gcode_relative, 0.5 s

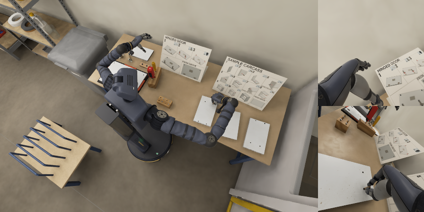R 506 -395 54, 8 8 -99, 21 97 9, 0, tips 15 34 125, 16 52 126, 6 44 67, -10 42 60, -21 40 54. L 499 261 313, 60 -31 -74, -78 -3 -62, 96, tips 15 12 123, 21 -106 124, 4 -106 125, -13 -107 122, -28 -104 102. Base. Camera -111 -519 1282, 24 34 -91, 64 -76 -11

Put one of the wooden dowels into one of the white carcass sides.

T1 G91 G1 X1.3 Y3.4 Z-3.6 A-5.5 B2.2 C-0.1 S0.0
